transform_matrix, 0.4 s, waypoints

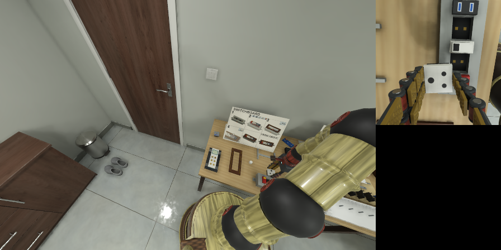R 274 -418 897, 1 0 -100, -93 37 -1, 44. Base. Camera 50 177 1742, 63 -7 -77, -12 -99 0
matrix: -0.366 -0.931 0.010 0.274 -0.931 0.366 -0.003 -0.418 -0.001 -0.011 -1.000 0.897; gripper: 0.044
base: 0.000 0.000 0.000

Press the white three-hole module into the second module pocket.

matrix: -0.438 -0.899 0.000 0.231 -0.899 0.438 0.000 -0.410 0.000 0.000 -1.000 0.881; gripper: 0.033
